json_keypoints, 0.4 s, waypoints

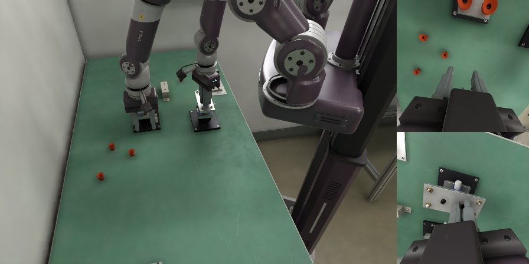R 332 18 932, 0 0 -100, -82 57 0, 9. L 465 220 947, 0 0 -100, -86 -51 0, 40. Base. Camera 74 808 1554, 25 -69 -68, -94 -34 -1
{"right": {"points": [332.2, 17.8, 1052.2, 343.8, 9.7, 932.2, 320.2, 25.9, 932.2]}, "left": {"points": [464.4, 219.9, 1067.1, 439.1, 204.7, 947.0, 490.6, 234.9, 947.1]}, "base": [0.0, 0.0, 0.000]}

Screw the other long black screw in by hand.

{"right": {"points": [332.5, 17.8, 1052.9, 350.2, 5.6, 932.9, 314.3, 30.1, 932.9]}, "left": {"points": [464.4, 218.5, 1066.8, 438.6, 204.1, 946.7, 490.0, 234.4, 946.9]}, "base": [0.6, -0.1, -0.001]}
